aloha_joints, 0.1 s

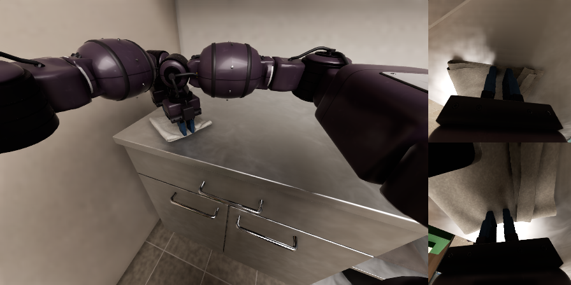R joints 121 61 -72 100 -89 93 -122, 737 -115 915, 2 -5 -100, 15 -99 5, 16. L joints 134 21 -86 40 -79 85 57, 869 -89 915, 4 -5 -100, 17 -98 5, 16. Torso joints 72. Camera 338 -34 1167, 72 -32 -61, -41 -91 0
[2.342, 0.369, -1.508, 0.693, -1.379, 1.478, 0.994, 0.17, 2.106, 1.059, -1.264, 1.752, -1.552, 1.625, -2.122, 0.17, 0.072]

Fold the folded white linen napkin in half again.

[2.344, 0.332, -1.507, 0.638, -1.381, 1.476, 0.967, 0.48, 2.103, 1.073, -1.264, 1.744, -1.549, 1.631, -2.144, 0.48, 0.070]
